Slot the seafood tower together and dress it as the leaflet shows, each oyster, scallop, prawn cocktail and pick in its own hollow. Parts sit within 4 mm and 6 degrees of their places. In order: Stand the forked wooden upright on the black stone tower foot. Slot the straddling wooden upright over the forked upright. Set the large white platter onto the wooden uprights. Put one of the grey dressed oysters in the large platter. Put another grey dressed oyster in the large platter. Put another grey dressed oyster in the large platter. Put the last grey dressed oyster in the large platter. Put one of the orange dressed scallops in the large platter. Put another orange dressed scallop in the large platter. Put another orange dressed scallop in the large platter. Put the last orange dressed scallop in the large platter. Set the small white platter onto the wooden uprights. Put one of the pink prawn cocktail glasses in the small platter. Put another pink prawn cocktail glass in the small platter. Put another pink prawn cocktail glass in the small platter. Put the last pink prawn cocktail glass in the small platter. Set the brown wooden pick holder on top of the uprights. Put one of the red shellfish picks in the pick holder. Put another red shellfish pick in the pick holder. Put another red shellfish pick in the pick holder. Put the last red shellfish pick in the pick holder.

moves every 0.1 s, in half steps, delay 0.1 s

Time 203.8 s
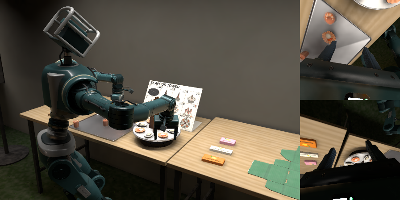C519 R519653552499595532400500498082e476591475 L451660661501600500483501401073e398613714

B496498537
B494498550
B493498560
B492497567
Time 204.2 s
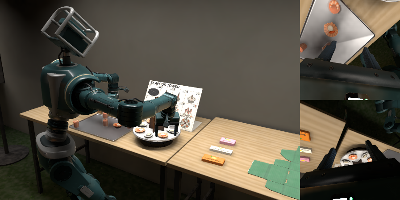C519 R520653564496595532401500488082e485591483 L442660665501600501493501400073e384613712

B492497571
B492497571
B493497566
B493497558
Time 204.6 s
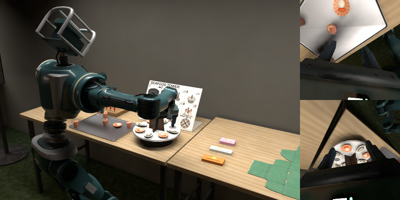C519 R519653588490595530405500467082e502591501 L421660670501600501514501401073e354613705

B494498547
B496499535
B498499520
hold
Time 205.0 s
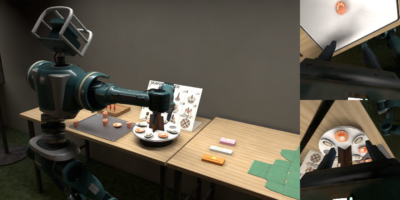C519 R515653604485595528411500454082e511591516 L406660672501600501529501404073e335613695

hold
hold
hold
R477504503499494498500
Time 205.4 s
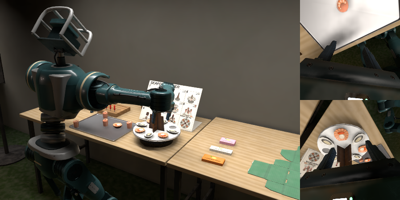C519 R515653605485595528412500453082e511591517 L405660672500600501530501404073e334613695

R452510508497486495497
R428516514494480494507
R414518517494476492500
R409520521494472489500
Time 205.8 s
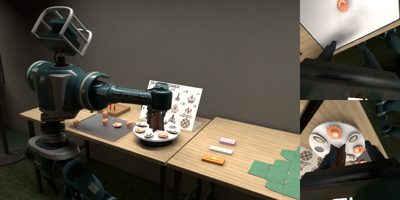C519 R506655607486596525416502445079e513590520 L405660672500600501530501404073e334613695

R410522528494472489500
R422522544494476492500e525486598
R428524561494478494500
R438522574495480496503
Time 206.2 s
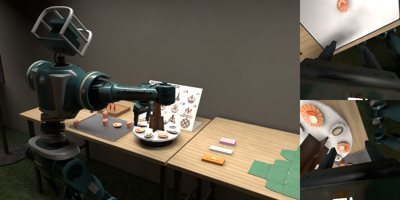C519 R487660614489598517429504429079e518589537 L405660671500600501530501404073e334613695

R440520579495480496500e498494632
R443516580496480493497
R444514578496482493500
R443516576497482495497
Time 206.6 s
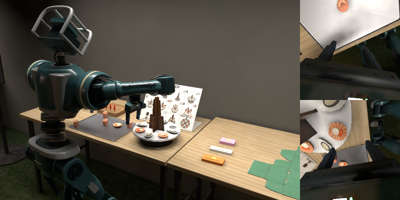C519 R474664631491599512441504419080e518587565 L405660672500600501530501404073e334613695

R443518576495480496500
R443518576496480493500
R441520577496482493500e443508601
R447522583497482495500 Le500504500
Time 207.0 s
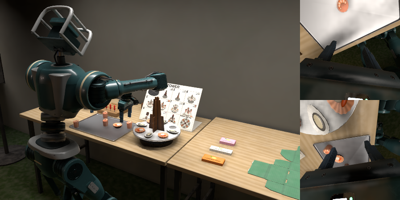C519 R462668648494600507454503411077e510590589 L405660672500600501530501404073e334613695

R452524589497482495500
R464524590497484495500
R471520590497486495500
R476526586498488496500
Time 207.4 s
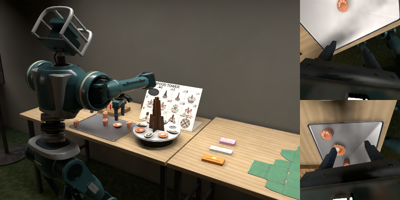C519 R452673666498600503466502406077e495594608 L405660672500600501530501404073e334613695

R479530579498488496500
R486536559
R493540538
R498536522
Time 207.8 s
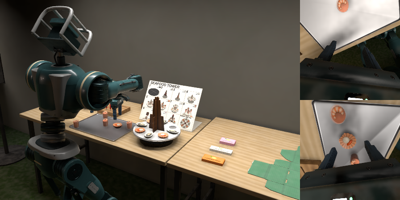C519 R447679683499600500473500404077e479601619 L405660672500600501530501404073e334613695

R497528515
hold
R501504502
hold
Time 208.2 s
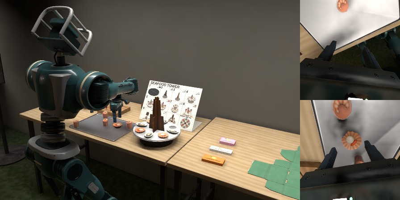C519 R446685686500600501473500404077e473606621 L405660672500600501530501404073e334613695

hold
R498508501
R497514499
R496522497
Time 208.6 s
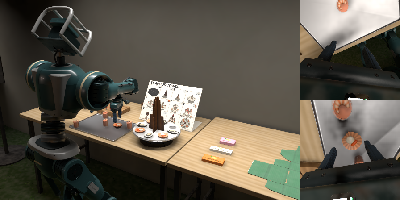C519 R447686687500600501473501404077e473606621 L405660672500600501530501404073e334613695

R499524498500502500500
R499528498
R500528496
R500528496
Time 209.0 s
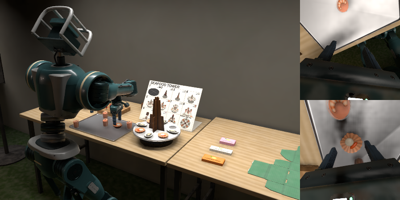C519 R446691686500600501472501404077e472609621 L405660672500600501530501404073e334613695

R503524496500502500500
R501518497
R502512499
hold
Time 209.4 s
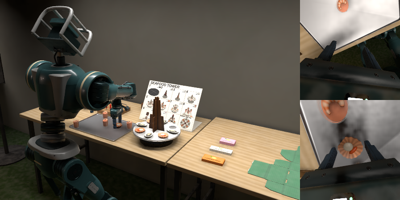C519 R446696685500600501471501404077e471612621 L405660672500600501530501404073e334613695

hold
R500500500
hold
R500500500500500500497
hold
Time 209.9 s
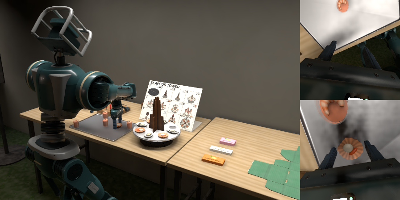C519 R447697685500600501471501404077e471613621 L405660672500600501530501404073e334613695

R500500500500500500497
hold
R500500500500500500497
hold
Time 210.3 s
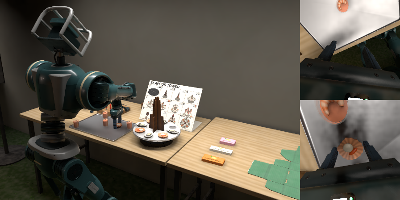C519 R447697685500600501471501404071e471613621 L405660672500600501530501404073e334613695

R500500500500500500497
hold
R500500500500500500497
hold
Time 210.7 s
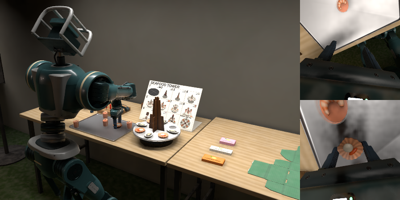C519 R447697685500600501471501404065e471613621 L405660672500600501530501404073e334613695

R500500500500500500497
hold
R500500500500500500497
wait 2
R500480500
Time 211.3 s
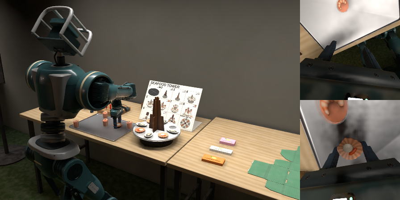C519 R447697685500600501471501404061e471613621 L405660672500600501530501404073e334613695

R500458500
R500436500
R498426496498502501500
R502432483498508501500
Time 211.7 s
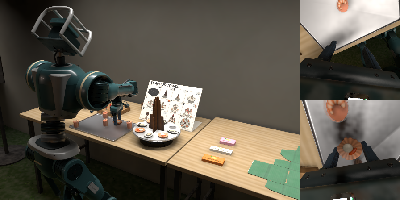C519 R447689685500600501471501404061e474608621 L405660672500600501530501404073e334613695

R509448470500514500500
R514464458500524500500
R513480452498532501500e544470476
R514486445498536501500
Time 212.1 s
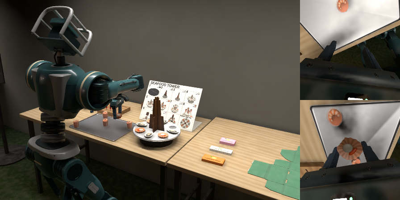C519 R448677679500600501461501408061e483599617 L405660672500600501530501404073e334613695

R516488441498536501500
R518490440500536500500
R516494441500536500500
R514494441498536501500
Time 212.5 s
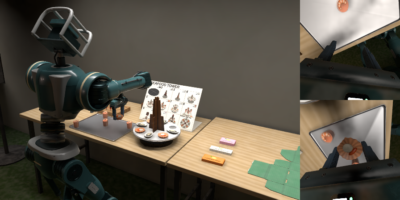C519 R451674667500600501438501422061e493594610 L405660672500600501530501404073e334614695

R513492443497536499500
R515494442497536499500
R515496444498536501500
R520496444500536500500
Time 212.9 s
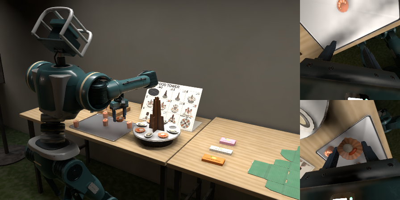C519 R453673654500600500419500441061e500591603 L405660672500600501530501404073e334614695

R523496442500536500500
R531498438498536501500
R539498434498538501500
R543498432498538501500
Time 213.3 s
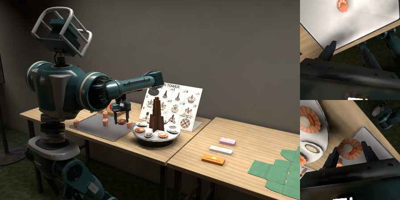C519 R458672641499600501406500466061e508589592 L405660672500600501530501404073e334614695

R543498436500536500500
R544498438499536498500
R545496440499536498500e524490426
R544496438498536501500 Le500496500
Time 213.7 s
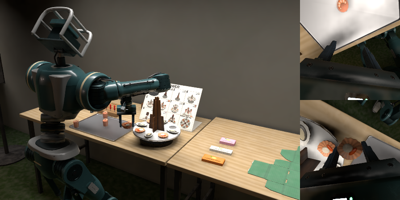C519 R467672627500600501400500494061e515589576 L405660672500600501530501404073e334614695

R545498435498536501500
R548500438500536500500
R552502440499536498500
R559500453499536498500
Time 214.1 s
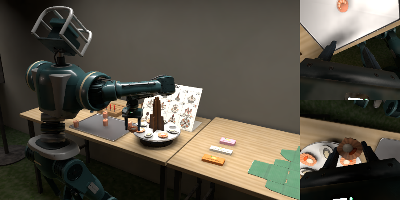C519 R476671613499600501402499521061e519588557 L405660672500600501530501404073e334613695

R565500465498536501500
R572500477498534501500
R580500489500534500500
R586502495499536498500
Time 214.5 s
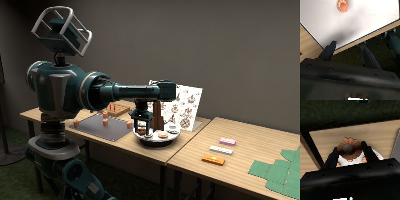C519 R490671605499600500411499547061e518589541 L405660672500600501530501404073e334613695

R588504498499538498500
R591502501500538500500
R590500504500536500500e498494496
R587498506499534498500
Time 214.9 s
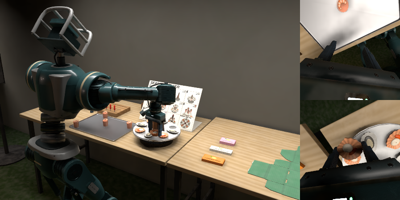C519 R509672605499600500428499569061e517590535 L405660672500600501530501404073e334613695

R580494509499536498500
R567496519500536500500
R557502531500536500500
R548502543499536498500
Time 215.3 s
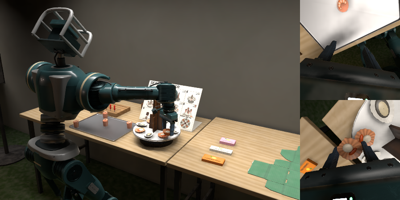C519 R526671607499600500449500586061e518589538 L405660672500600501530501404073e334614695

R539502547499536498500
R531500554499536498500
R525498559502536499500
R523498565502536499500
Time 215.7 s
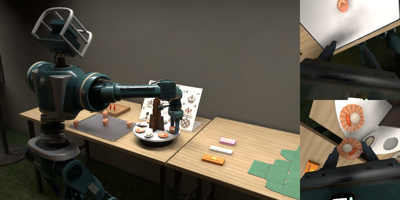C519 R535672618500600499475501597061e519590550 L405660672500600501530501404073e334614695

R522502567500536500500
R522500567499536498500
R520500562499534498500
R511498537500520500500
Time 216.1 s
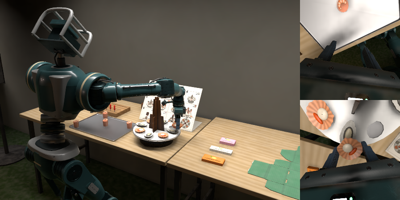C519 R541672632500600499502501600061e518592565 L405660672500600501530501404073e334614695

R504500512
R501498502502502499500
hold
hold
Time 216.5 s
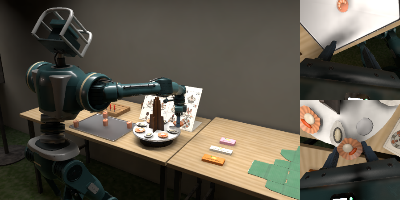C519 R542672638499600499512501599061e517593571 L405660671500600501530501404073e334614695

hold
hold
R501500497
R503500496
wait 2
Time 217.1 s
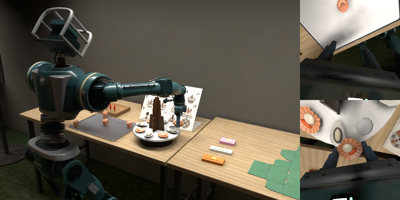C519 R542672637500600500512500599061e517592570 L405660672500600501530501404073e334614695

hold
R500504525500512500500
R496506548500522500500
R486510550500520500500
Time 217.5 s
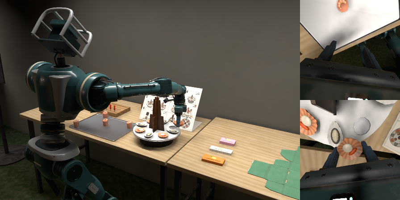C519 R542672641500600500518500598061e517593572 L405660671500600501530501404073e334614695

R482510539499512498500
R479510532499508498500
R477510526500506500500
R481510519500504500500
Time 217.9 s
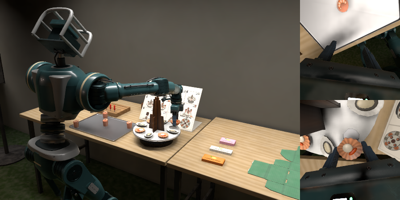C519 R538674649500600499527501596061e513595582 L405660672500600501530501404073e334614695

R487508514500504500500
hold
R498500501
hold
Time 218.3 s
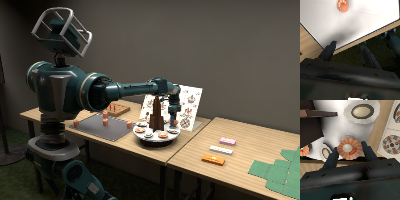C519 R536676652500600499529501596061e512596584 L405660672500600501530501404073e334614695

hold
R498508501
R496516500500502500500
R495520498500504500500
R495518496
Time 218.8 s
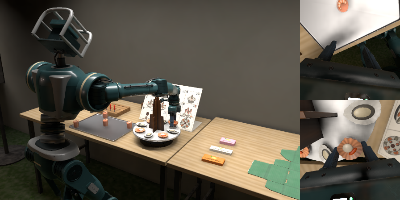C519 R536677652500600499530501596061e512597584 L405660672500600501530501404073e334614695

R496512497500502500500
hold
hold
R500500500
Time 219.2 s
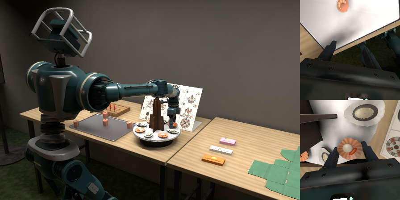C519 R535680651500600499531501595061e512598584 L405660672500600501530501404073e334614695

hold
R500502500
R501504502
R501504502
R501504502
R501506502
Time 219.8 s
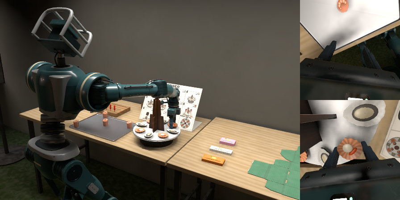C519 R535681651500600499531501595061e512599585 L405660672500600501530501404073e334614695

R501506502
R500504500
hold
R499502498
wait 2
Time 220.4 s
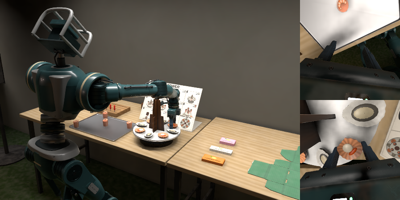C519 R535682652500600499531500595061e512599585 L405660672500600501530501404073e334614695

R500502500500500500514
hold
hold
hold
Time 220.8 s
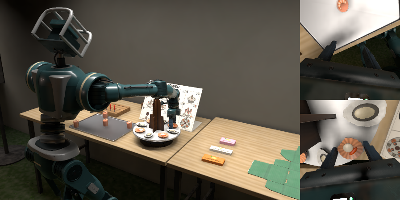C519 R535682651500600500531500595074e512599585 L405660671500600501530501404073e334614695

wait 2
R501488502
R503472501
R508452498
R513442491501502502500
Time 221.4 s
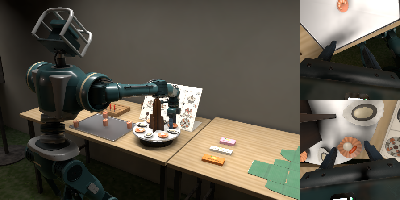C519 R536679652500600500531500595075e512598584 L405660672500600501530501404073e334614695

R519442472506508508500
R525448453513516516500
R531450440517522518500
R533452435518522520500
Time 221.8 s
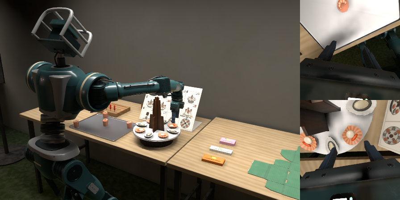C519 R539667646495600505537498593075e516592575 L405660672500600501530501404073e334614695

R530454437516522521500
R526454438516522521500
R514456441518520520500
R499460444517520518500
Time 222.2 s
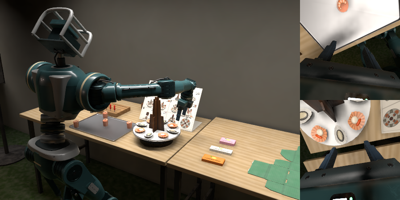C519 R546656632482596520553493584075e519591556 L405660672500600501530501404073e334614695

R488464448517522518500
R480464450516522521500
R476464451516522521500
R475464454518522520500
